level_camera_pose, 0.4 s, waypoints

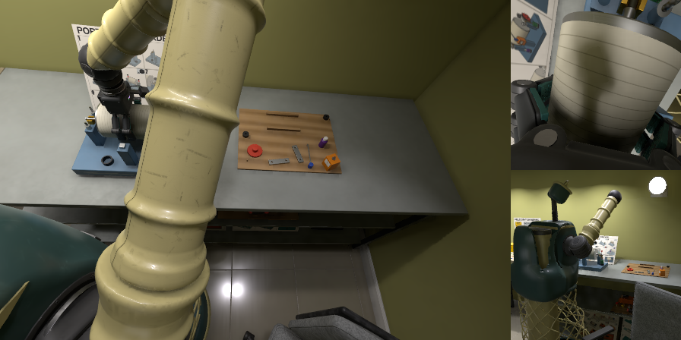R -334 637 515, 0 100 0, 2 0 -100, 108. Base. Camera 752, 10 86 50, 99 -11 0
R416659379500600500502500400108 B500500500

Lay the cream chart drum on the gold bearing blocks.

R416660379500600500502500400098
